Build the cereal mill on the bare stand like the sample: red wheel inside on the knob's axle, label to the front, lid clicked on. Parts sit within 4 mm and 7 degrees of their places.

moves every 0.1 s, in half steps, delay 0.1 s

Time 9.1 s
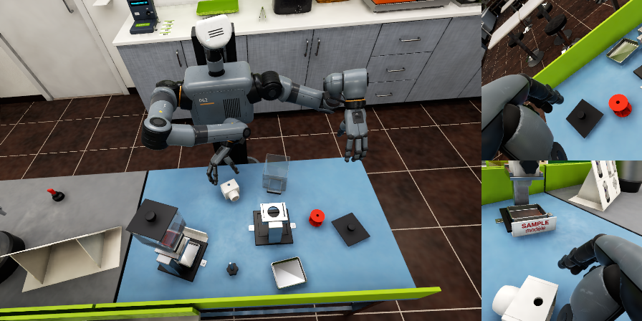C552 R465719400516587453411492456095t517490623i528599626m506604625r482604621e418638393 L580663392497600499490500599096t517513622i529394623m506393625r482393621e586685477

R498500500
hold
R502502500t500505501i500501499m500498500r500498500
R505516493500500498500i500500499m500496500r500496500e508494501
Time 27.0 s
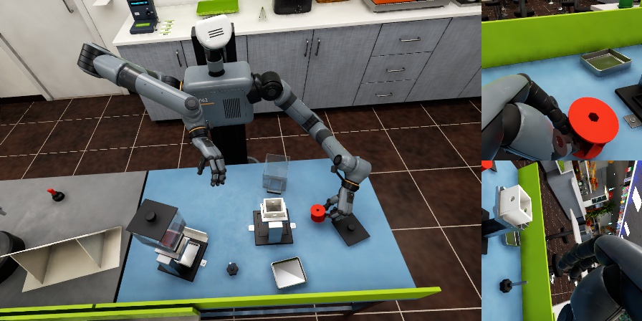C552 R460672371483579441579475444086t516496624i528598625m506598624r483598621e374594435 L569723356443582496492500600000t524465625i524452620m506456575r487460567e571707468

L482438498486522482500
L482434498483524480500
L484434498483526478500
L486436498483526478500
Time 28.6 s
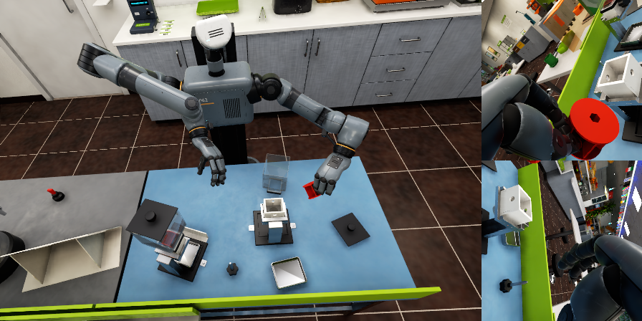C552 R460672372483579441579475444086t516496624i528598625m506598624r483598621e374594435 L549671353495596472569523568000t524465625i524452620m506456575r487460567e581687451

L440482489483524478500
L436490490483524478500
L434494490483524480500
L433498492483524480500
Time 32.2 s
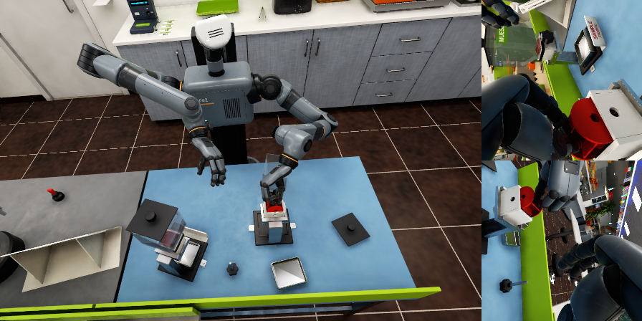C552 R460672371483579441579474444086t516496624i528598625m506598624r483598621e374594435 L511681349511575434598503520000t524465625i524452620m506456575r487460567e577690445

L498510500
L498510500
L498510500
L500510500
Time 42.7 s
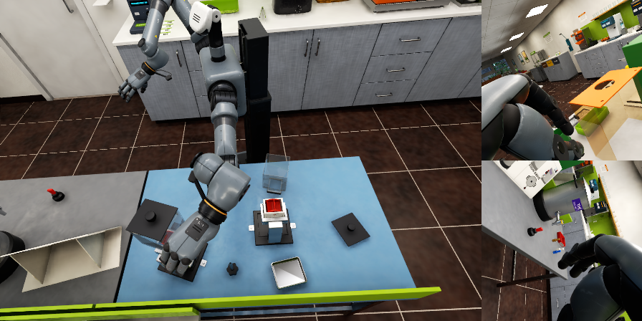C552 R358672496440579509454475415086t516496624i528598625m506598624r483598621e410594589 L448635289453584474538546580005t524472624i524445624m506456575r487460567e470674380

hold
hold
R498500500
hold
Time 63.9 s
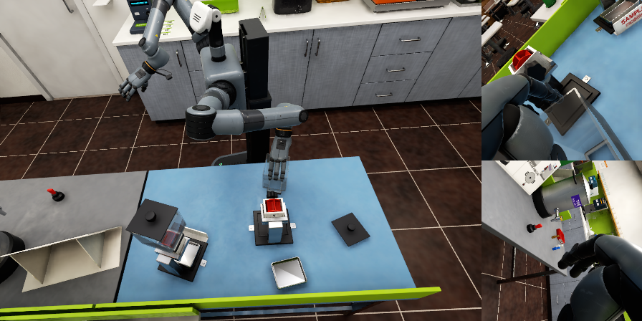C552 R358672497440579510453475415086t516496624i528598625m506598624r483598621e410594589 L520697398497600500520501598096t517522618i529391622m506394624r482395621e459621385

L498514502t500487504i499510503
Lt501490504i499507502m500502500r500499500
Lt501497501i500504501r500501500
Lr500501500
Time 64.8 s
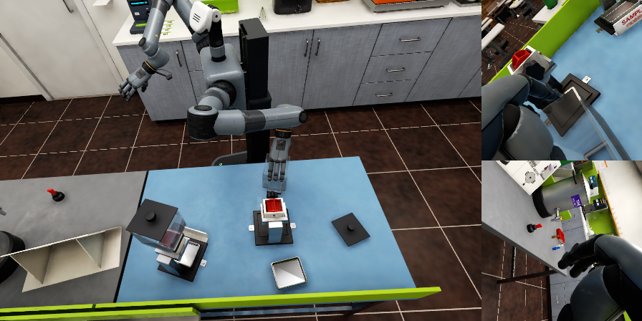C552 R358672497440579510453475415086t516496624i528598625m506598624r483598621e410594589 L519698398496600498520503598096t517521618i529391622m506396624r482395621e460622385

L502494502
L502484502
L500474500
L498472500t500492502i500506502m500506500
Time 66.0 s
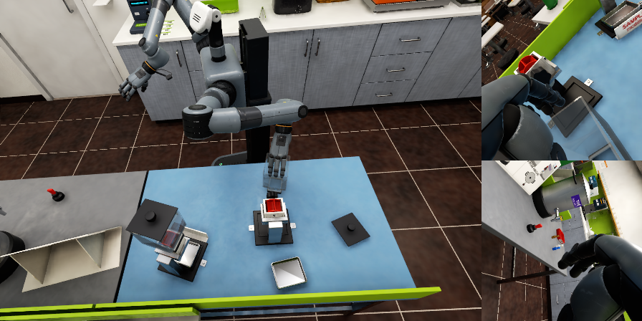C552 R358672496440579510453475415086t516496624i528598625m506598624r483598621e410594589 L519692398497600500520501598096t517511622i529397624m506397625r482397621e457621386

Lt500491502i500506502m500503500
L502500502t500501500i500497499m500495498r499494497
L502498504t500517494i502486494m500487495r499490496
Lt500522491i502482491m500481492r499487493
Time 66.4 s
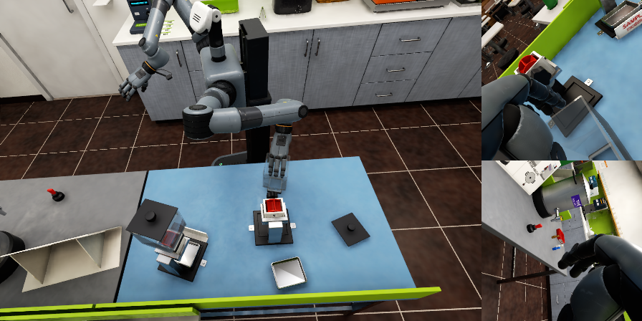C552 R358672496440579510453475415086t516496624i528598625m506598624r483598621e410594589 L520692398497600500520501598096t517511622i529396624m506393623r482391619e457621386

L502502502t500518492i502483490m500485493r499490495
L500512500m500491495r499491494
L500522500
L500526500
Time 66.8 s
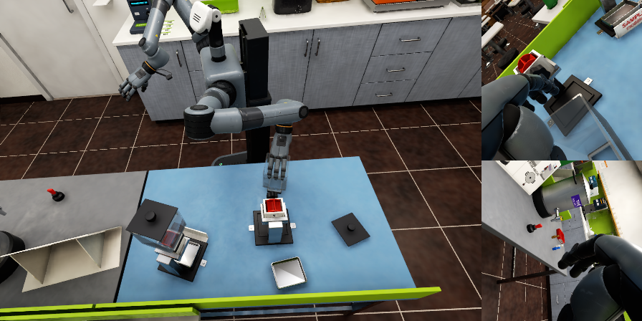C552 R358672496440579510453475415086t516496624i528598625m506598624r483598621e410594589 L520693399497600500520501598096t517527616i531380614m506378616r481380613e458621386

L500524498
L500518500
L500512500
L500506500
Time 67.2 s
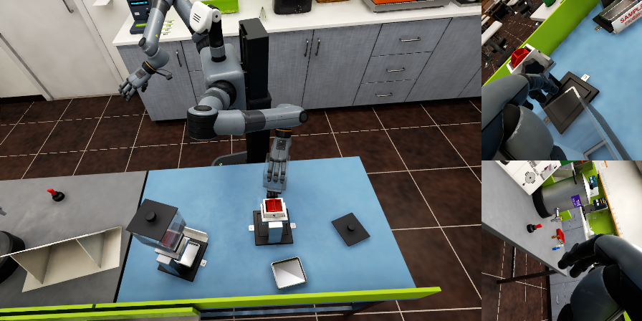C552 R358672496440579510453475415086t516496624i528598625m506598624r483598621e410594589 L520698398497600500520501598096t517527616i531379614m506378615r480378611e460622385

hold
Lt500503498
hold
Lt500498501i500504503m500504503r500502502
Lt500490504i499510506m500510506r501508506
Lt500488506i499512508m500512508r501511508
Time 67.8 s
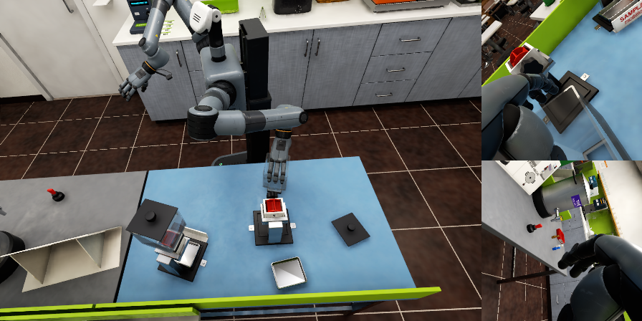C552 R358672496440579510453475415086t516496624i528598625m506598624r483598621e410594589 L520699398497600500520501598096t517527615i531381615m506380617r481379612e460622385

Lt500490505i499512507m500512507r501512507
Lt500506497i499511505m500512504r501512505
Lt500500499i500505501m500500499r500505502
Lt500487504i500508502m500499498
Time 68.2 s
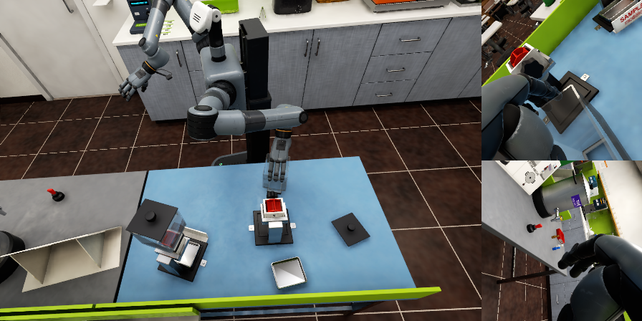C552 R358672497440579510453475415086t516496624i528598625m506598624r483598621e410594589 L520698398497600500520501598096t516524617i529391622m506395624r482394621e460622385

Lt500473508i500509502m500501499
Lt500475507i500510503m500504501
Lt501475505i499516506m500508503r500506502
Li499517506m500509503r500505501
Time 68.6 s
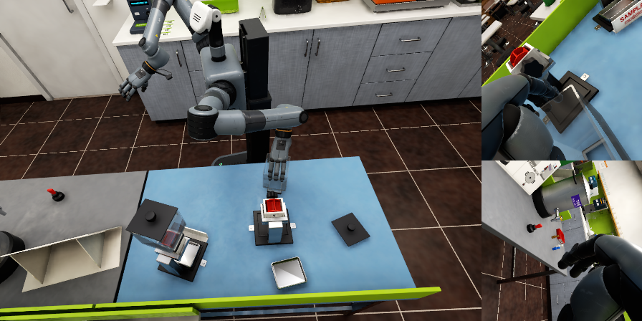C552 R358672497440579510453475415086t516496624i528598625m506598624r483598621e410594589 L520698399497600500520501598096t516516620i529391621m506392623r482392620e460622385

L500504498500500500500t501478503i499520506r500506502
Li498523507
hold
Lt500481503i498522507m500511502r501508502
Li498521507r501509502
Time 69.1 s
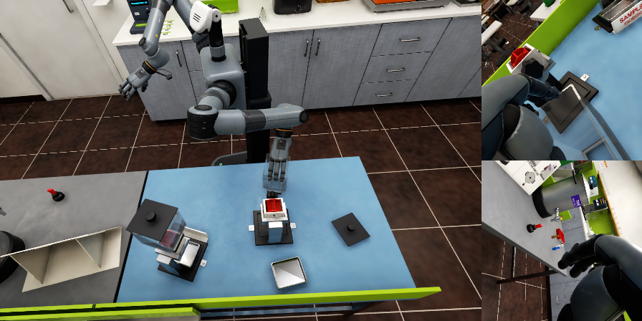C552 R358672497440579510453475415086t516496624i528598625m506598624r483598621e410594589 L520698399496600500520501598096t517514621i530387620m506391624r482391620e460622385

Lt499485502i498520506m500510501
Lt499487502i499519506m500509501r501508502
Lt498489502i499518507m500508501r501507502
L502506498
L500502498t498482503i498522507m500510501r501508502
L500494498t498480503i498522507
L500488500i498522506
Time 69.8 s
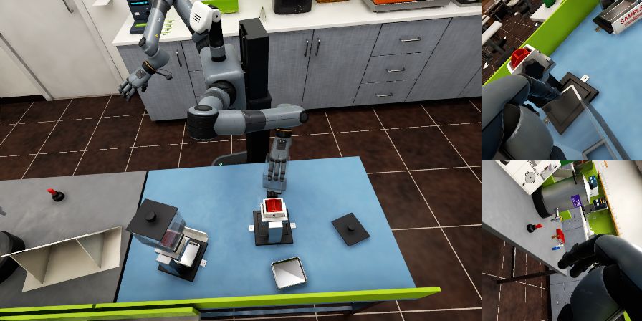C552 R358672496440579510453475415086t516496624i528598625m506598624r483598621e410594589 L520697398496600500520501598096t517515621i530389621m506392624r482392621e460622385

L500484502i499522506
L500480502
L500476502i499520506
L500476502
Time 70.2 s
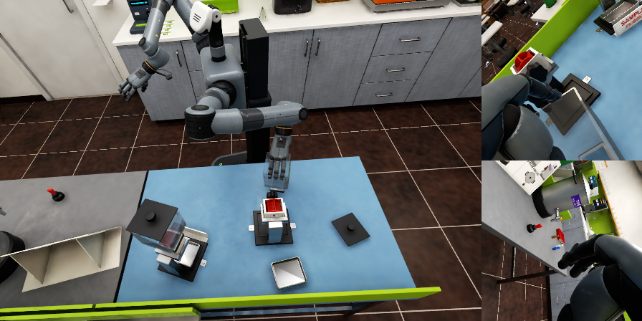C552 R358672496440579510453475415086t516496624i528598625m506598624r483598621e410594589 L520694399497600500520501598096t516515621i530389621m506393624r482392621e458621386

L498480500
hold
L500496500
hold
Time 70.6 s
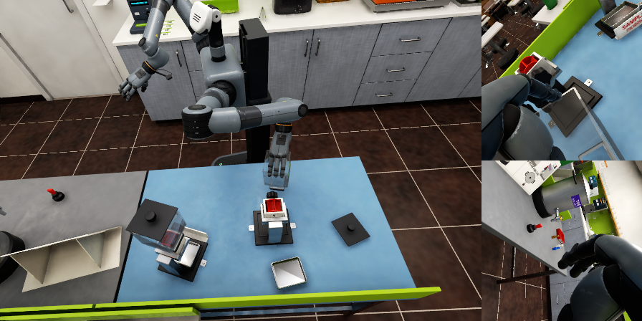C552 R358672496440579510453475415086t516496624i528598625m506598624r483598621e410594589 L519691399497600500520500598096t516516621i530389621m506393624r482392621e457621386

hold
L502480500500494500500
L502460500500488500500
L500448496498478502500
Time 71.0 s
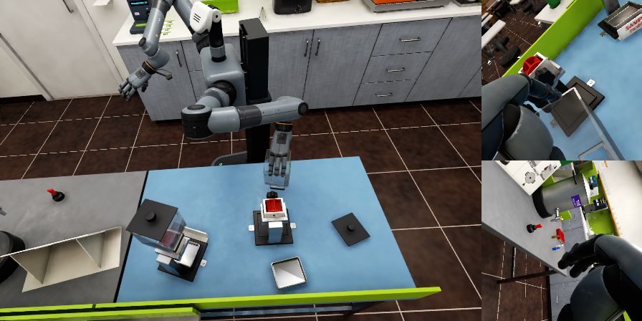C552 R358672496440579510453475415086t516496624i528598625m506598624r483598621e410594589 L520687398497600500515500599096t516516621i530389621m506393624r482392621e455621386

L499446492498468502500t500480503i499521506m500508500r501509502
L499444490498464502500
L501444490498464504500
L501444490498464504500
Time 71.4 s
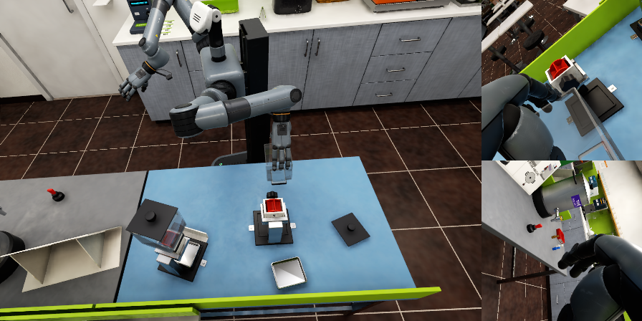C552 R358672496440579510453475415086t516496624i528598625m506598624r483598621e410594589 L520675397495600498489502599096t517516621i530389621m506393624r482393621e446621388

L501444490498464502500
L501446490498464502500
L501446488498464502500
L503446488498464504500
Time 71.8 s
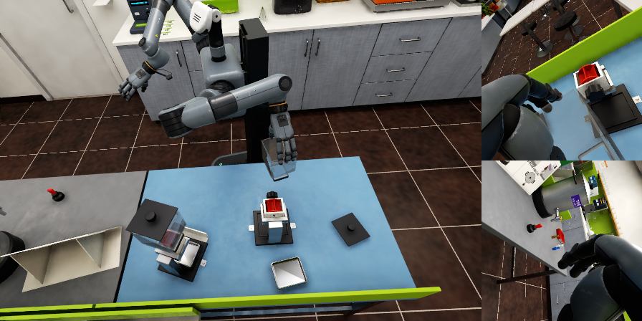C552 R358672496440579510453475415086t516496624i528598625m506598624r483598621e410594589 L521663395494600495462502593096t517516621i530389621m506393624r482393621e437623390

L503448488498464504500
L500448482498464502500
L495452478498464502500t499481503i499521506m500508501
L495454472498464502500
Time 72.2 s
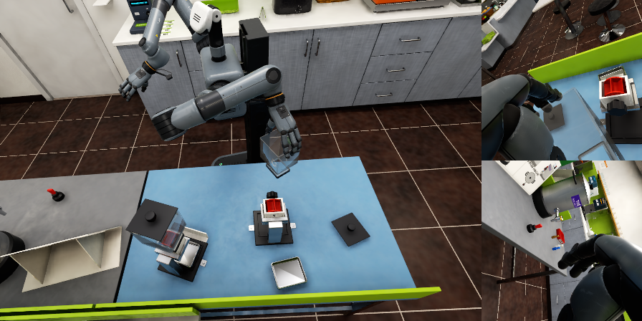C552 R358672496440579510453475415086t516496624i528598625m506598624r483598621e410594589 L521652391493599492438502579096t517516621i530389621m506393624r482393621e431627392

L498456466498466502500i499521506r501511503
L499460460498466504500
L501466456498464504500
L498474452498464502500
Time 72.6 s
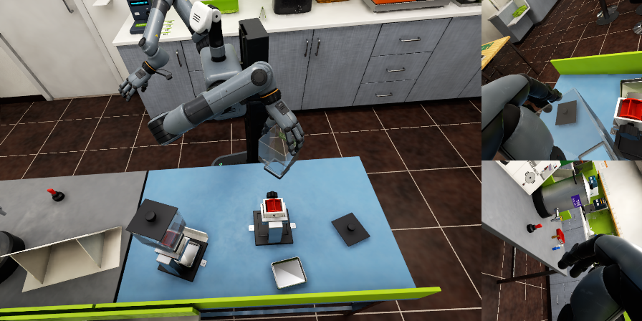C552 R358672496440579510453475415086t516496624i528598625m506598624r483598621e410594589 L521643383493599489420501559096t517516621i530389621m506393624r482393621e427633392

L496478450498464502500
L494486448498464502500t498482503i499521506r501510503
L496490448496464502500
L498494448496464502500
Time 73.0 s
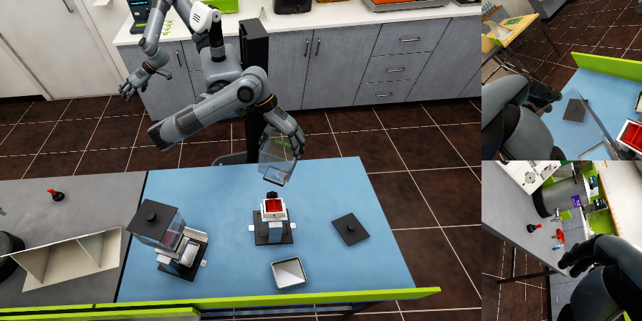C552 R358672496440579510453475415086t516496624i528598625m506598624r483598621e410594589 L520640372494599486406500535096t517516621i530389621m506393624r482393621e425640392

L498496448498464504500
L496500448498464504500
L498502448498464502500
L498504454498466502500
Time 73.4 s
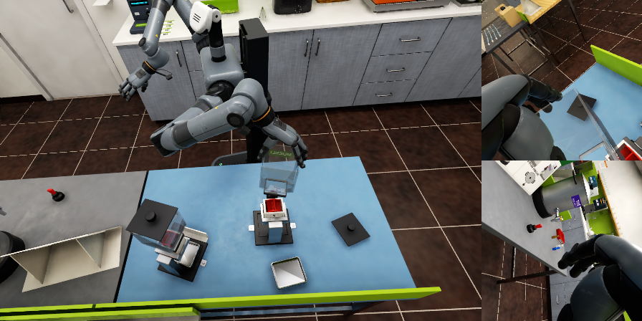C552 R358672496440579510453475415086t516496624i528598625m506598624r483598621e410594589 L519640363496599484401497512096t517516621i530389621m506393624r482393621e426643390

L498508464496472502500
L497514476498482502500
L498516484
L499518492500498500500
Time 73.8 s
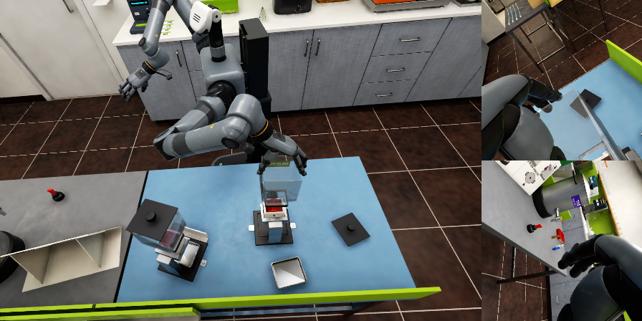C552 R358672496440579510453475415086t516496624i528598625m506598624r483598621e410594589 L518643355497598483400496493096t517516621i530389621m506393624r482393621e427647389

L500516496
L500510500
hold
Lt497483502i499521506r501511502
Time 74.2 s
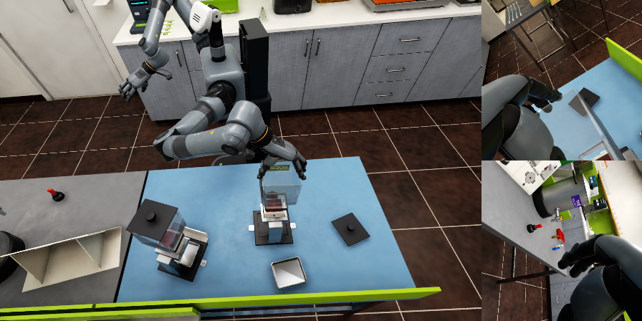C552 R358672496440579510453475415086t516496624i528598625m506598624r483598621e410594589 L518646355497598482400496493096t517516621i530389621m506393624r482393621e426649389

hold
hold
L500502500
L500506500498500500500
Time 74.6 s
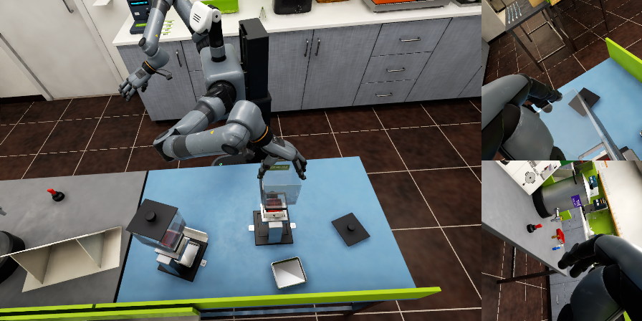C552 R358672496440579510453475415086t516496624i528598625m506598624r483598621e410594589 L518646355497598482400496493096t516515621i530389621m506393624r482393621e426649389

L500506502
L500506502
L500506502
L498508502
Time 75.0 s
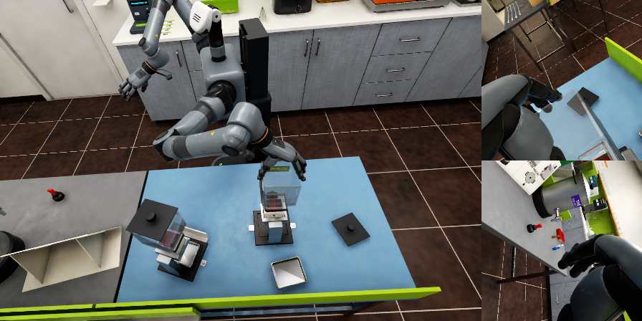C552 R358672496440579510453475415086t516496624i528598625m506598624r483598621e410594589 L518648355497598482400496493096t516515621i530389621m506393624r482393621e426650390

L498508502
L498506500i499521506r501512503
L498502498
L495500495
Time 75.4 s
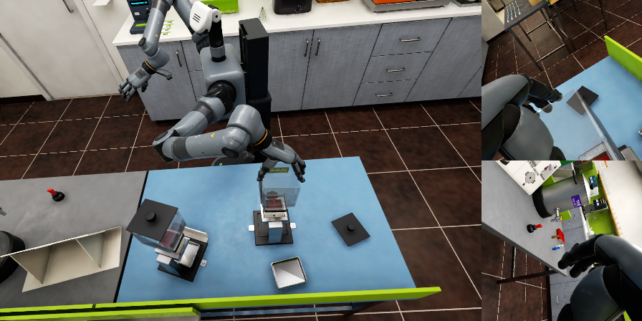C552 R358672496440579510453475415086t516496624i528598625m506598624r483598621e410594589 L518649355497598482400496493096t516515621i530389621m506393624r482393621e425651390

L493500493
L493500493502500498500
L493500493503500496500
L493502491505500495500
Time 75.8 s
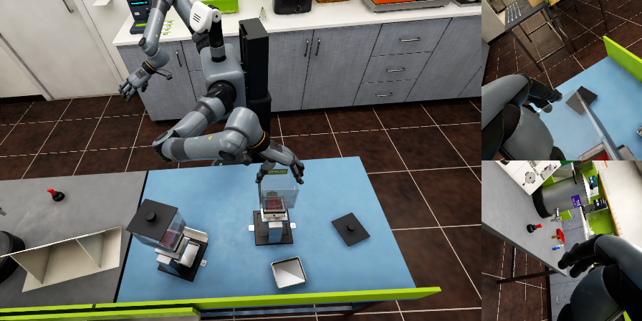C552 R358672496440579510453475415086t516496624i528598625m506598624r483598621e410594589 L517650353499599483400498493096t516515621i530389621m506393624r482393621e424652390

L491502491505500495500
L491502493505500495500
L493504493505500495500
L493506495507500495500
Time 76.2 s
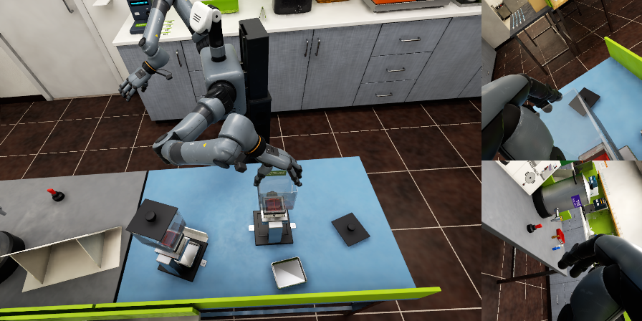C552 R358672496440579510453475415086t516496624i528598625m506598624r483598621e410594589 L515651351503599487400502493096t516515621i530389621m506393624r482393621e424655391

L496506497505500495500t498485502i499521506
L498508500
L500508502
hold
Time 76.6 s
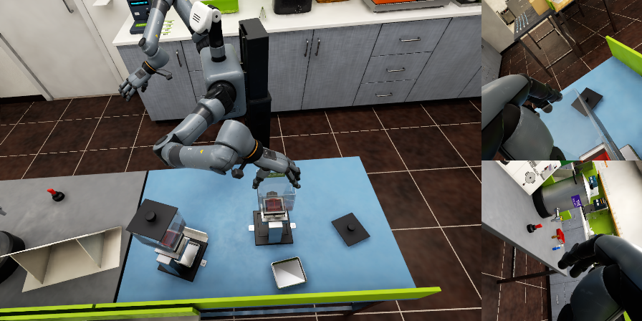C552 R358672496440579510453475415086t516496624i528598625m506598624r483598621e410594589 L514652351505599490400504493096t516516620i530390622m506393624r482393621e423657391

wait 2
Lt499491502i499513504m500504500r501507502
Lt500498500i500503501m500501500r500502501
L500500498t500501500i500499500m500499500r500499500
Lt500501499i500498499m500498500r500499499
L498498500t500501499i500497498m500497499r500498498
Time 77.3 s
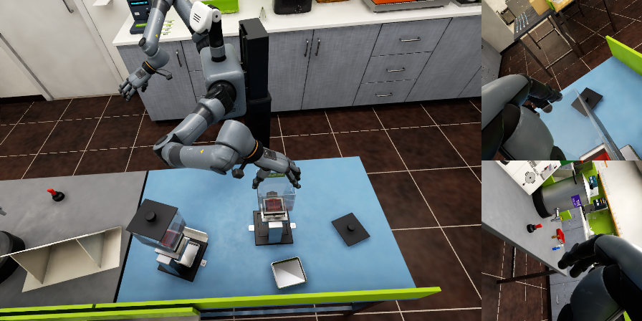C552 R358672496440579510453475415086t516496624i528598625m506598624r483598621e410594589 L514652351505599490400504493096t516518619i530389621m506393624r482393621e423657391

L498494500t500501499i500496498m500497499r500497498
L498486500t500506497i500497497m500491495r499492495
L498478502t500510495i501488491m500490493r499492495
L498468504t501506497i501495495r499492495
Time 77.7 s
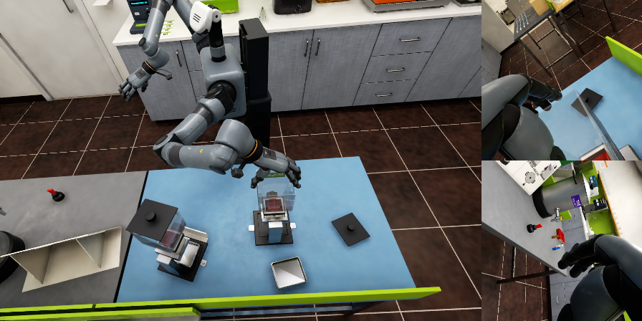C552 R358672496440579510453475415086t516496624i528598625m506598624r483598621e410594589 L514651351505599490400504493096t516521618i530388621m506388622r482389619e423656391

L498460504t501502499i501495495m500496497
L500462502i500499499r500497498
L500470502
L500482502
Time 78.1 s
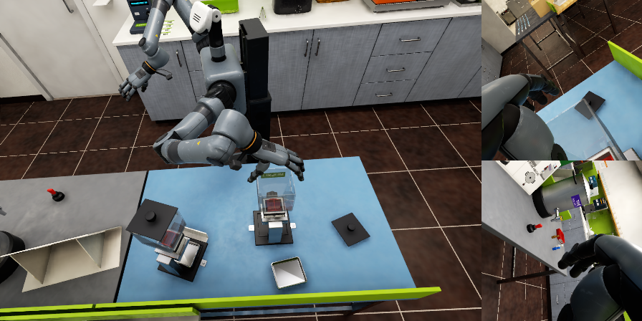C552 R358672497440579510453475415086t516496624i528598625m506598624r483598621e410594589 L514643351505599490400504493096t517525616i531381615m506380617r481381614e425652390

hold
hold
hold
L530502498500508500500t500495502i499506504m500505504r501506504
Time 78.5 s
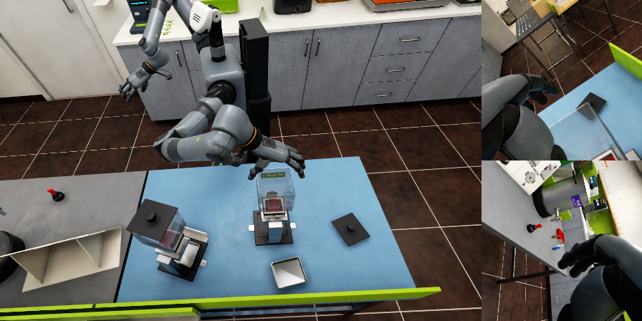C552 R358672496440579510453475415086t516496624i528598625m506598624r483598621e410594589 L514641351505599490400504493096t517524616i531381615m506380617r481380613e426651389

L560502497502516500500t500490505i499512507m500511507r501511507
L584500496502524500500t500489505i499513507m500512507r501512507
L596500494502528500500t500493503i499512506m500513504r501512504
L602502496500528500500t500496502i499510504m500512502r501512502
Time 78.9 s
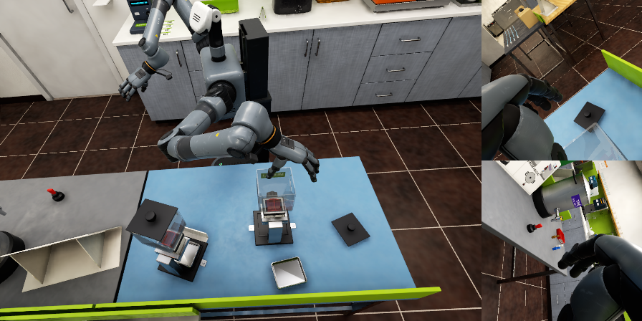C552 R358672496440579510453475415086t516496624i528598625m506598624r483598621e410594589 L528641350503600491400504507096t517515621i529392622m506391624r482391620e432646386

L604502493500528500500t500493503i499509502m500511501r501511501
L606500491502528498500t500489502i499509500m500512500r501512500
L608502491502530498500t500488502i499510500m500510500r501510500
L604512493500530500500t499488500i500503500m500505500r500504500
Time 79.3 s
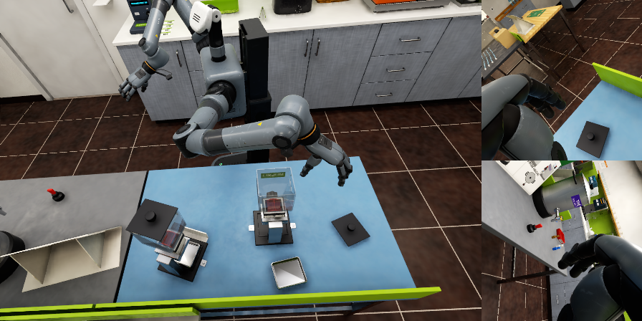C552 R358672496440579510453475415086t516496624i528598625m506598624r483598621e410594589 L550642348501600492404504528083t517505624i528405625m506406625r483407621e448637382

L598526498500528500500t499497500i500504500m500503500r500503500
L589546499500528498500t500497500r500501500
L578562497500528498500t500498500
L566578496500530498500t500493500m500501500
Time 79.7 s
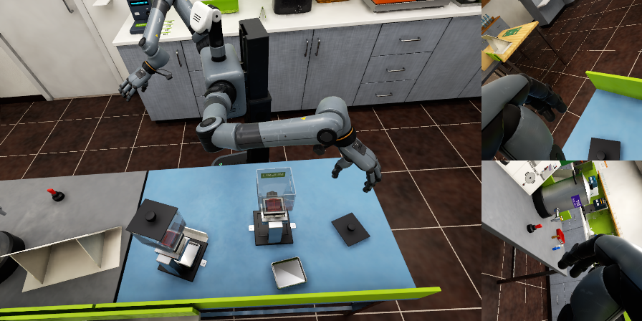C552 R358672497440579510453475415086t516496624i528598625m506598624r483598621e410594589 L571649347499600493412503548071t517498624i527410625m506411625r484411621e467631382

L556588495500530498500t500500499i500501500
L544594497502528498500t500498500i500502500m500501500
L534596500502528500500t500501500i500501500m500499500
L526598499502528500500m500499500
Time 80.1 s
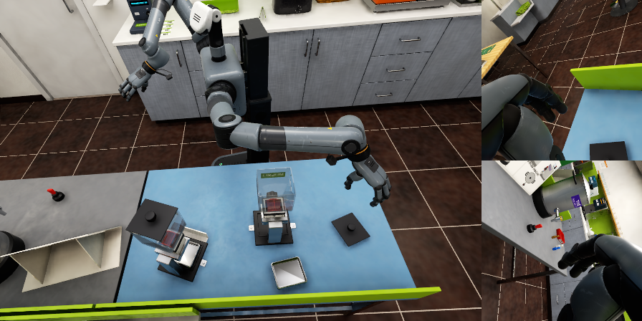C552 R358672496440579510453475415086t516496624i528598625m506598624r483598621e410594589 L583671346498600495427502568067t517495624i527412625m506411625r484411621e482631384

L524598499502528498500t500501500m500499500
L522600497500528498500
L522602497500528500500m500501500
L522600497502528500500
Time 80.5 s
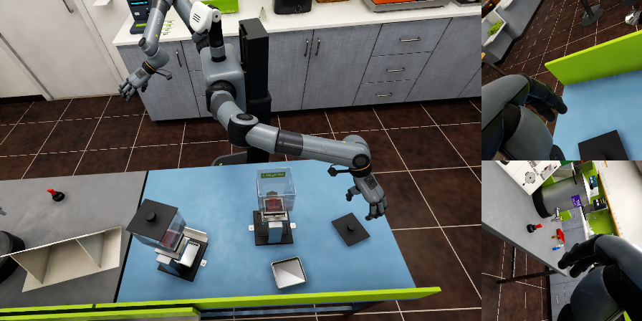C552 R358672496440579510453475415086t516496624i528598625m506598624r483598621e410594589 L588693345497600497443501582068t517495624i527412625m506410625r484411621e493634387

L522600497502528500500
L514590498502524500500
L508576501500516498500
L502554500500508498500
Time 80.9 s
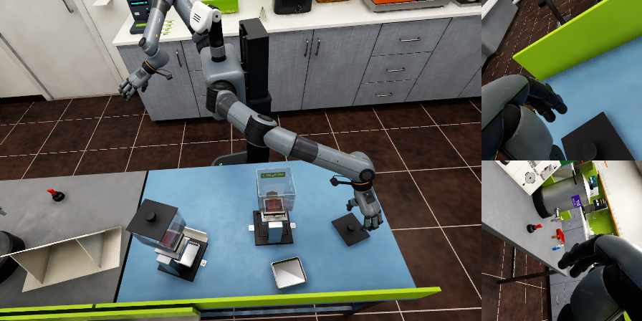C552 R358672496440579510453475415086t516496624i528598625m506598624r483598621e410594589 L591713344497600499459500591067t517495624i527412625m506411625r484411621e505641392

L500532500
L500514502
hold
L500500500
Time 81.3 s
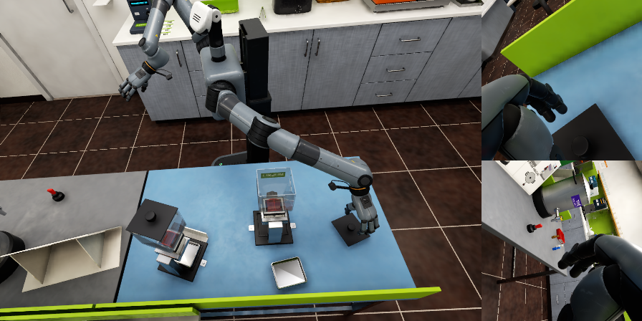C552 R358672496440579510453475415086t516496624i528598625m506598624r483598621e410594589 L591718344497600499460500592067t517495624i527412625m506411625r484411621e507643393

hold
L500502500t500498500i500502500m500503500r500503500
L500516498t500493500i499507500m500508500r501508500
L502534498498500500500t500489500i499511500m500512500r501512500
L502542498t500489500i499511500m500512500r501512500
L502540498t500490500i499512500m500512500r501512500
